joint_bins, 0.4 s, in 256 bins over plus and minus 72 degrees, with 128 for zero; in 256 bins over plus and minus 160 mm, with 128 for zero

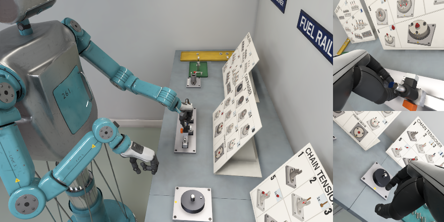R joints 12 25 -30 127 6 -91 38, 400 -171 1022, 0 0 -100, 100 0 0, 22, tips 15 21 124, 15 73 125, 6 43 74. L joints 35 13 -43 77 -6 -95 88, 517 208 935, 0 0 -100, -59 -81 0, 4, tips 15 -33 124, 16 -60 125, 6 -44 74. Torso joints 471. Base. Camera 579 -750 1704, -13 80 -58, 99 12 -6

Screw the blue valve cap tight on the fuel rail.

128 128 128 127 128 129 128 58 128 128 128 128 128 128 128 128 128 124 158 118 149 162 176 71 0 128 121 125 130 135 125 128 128 125 129 128 128 128
